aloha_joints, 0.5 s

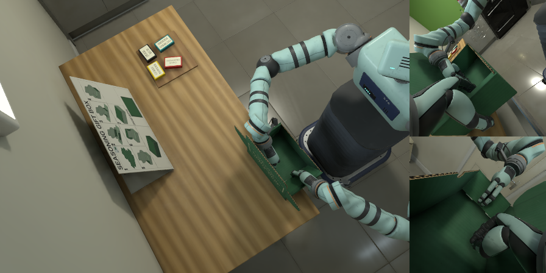R joints 81 38 -46 82 119 -89 -9, 569 -23 892, 0 1 -100, 4 100 1, 0, tips 9 38 101, 17 39 102, 3 43 103. L joints 75 59 -43 105 120 -86 2, 519 114 917, 3 2 -100, -18 98 2, 63, tips 13 -9 105, 18 -84 105, 4 -86 105. Torso joints 152. Base. Camera 869 200 2190, -10 -33 -94, -86 51 -9
[1.303, 1.023, -0.743, 1.827, 2.102, -1.501, 0.040, 0.78, 0.013, -0.009, 0.105, 0.018, -0.084, 0.105, 0.004, -0.086, 0.105, 1.420, 0.669, -0.806, 1.424, 2.080, -1.553, -0.151, 0.00, 0.009, 0.038, 0.101, 0.017, 0.039, 0.102, 0.003, 0.043, 0.103, 0.152, 0.000, 0.000, 0.000]

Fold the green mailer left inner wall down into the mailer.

[1.312, 1.016, -0.762, 1.821, 2.093, -1.515, 0.050, 0.70, 0.013, -0.015, 0.105, 0.018, -0.083, 0.106, 0.004, -0.085, 0.106, 1.405, 0.664, -0.810, 1.420, 2.069, -1.547, -0.161, 0.00, 0.013, 0.040, 0.100, 0.017, 0.040, 0.102, 0.004, 0.044, 0.104, 0.151, 0.000, 0.000, 0.000]
